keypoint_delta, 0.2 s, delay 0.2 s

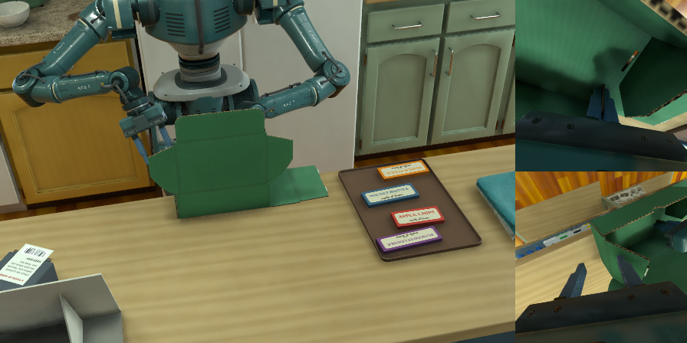R -296 956 1399, 35 86 -38, 93 -30 19, 56. L -35 1060 1369, 10 95 -29, 91 3 40, 3. Base. Camera 1938, -3 59 81, 100 4 0

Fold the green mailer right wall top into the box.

R528520480500502503508496503 L500507499504500504496500500 B500500500
